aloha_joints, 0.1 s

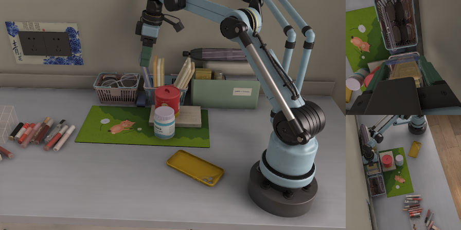R joints 52 51 90 9 84 -53, 372 -430 159, 19 0 -98, 0 -100 0, 72. Camera 247 570 604, 3 -83 -56, -100 -4 1
[0.913, 0.885, 1.567, 0.151, 1.458, -0.924, 0.77]

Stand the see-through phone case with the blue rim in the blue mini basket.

[0.912, 0.883, 1.631, 0.143, 1.463, -0.922, 0.73]
